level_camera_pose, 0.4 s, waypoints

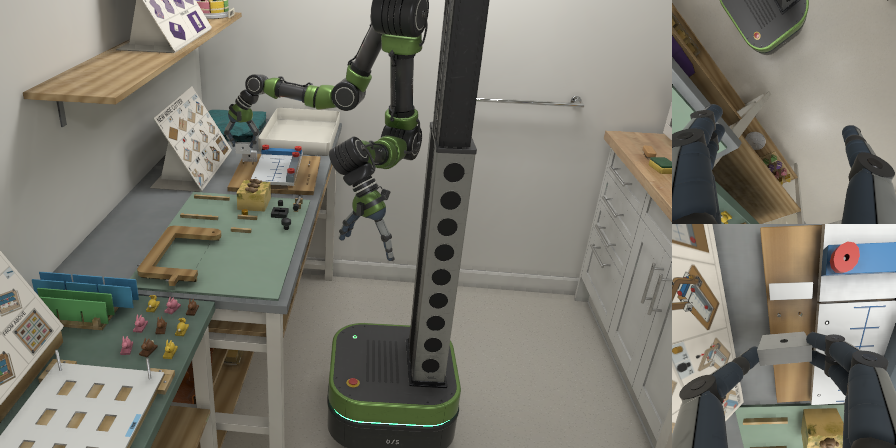R -329 833 2260, 3 100 0, 100 -3 0, 48, tips 0 -32 144, 12 33 146, -12 34 147. L 101 781 1405, 1 100 6, 75 4 -66, 126, tips 0 75 145, 12 -74 147, -12 -74 147. Base. Camera 949, 1 46 89, 100 -3 0
R418708815503600500600497500048t500500500i500500500m500500500 L525695601501600506575504434126t500500500i500500500m500500500 B500500500

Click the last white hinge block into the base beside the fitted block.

R421714821504600500600496496034t500530490i500473492m500472491
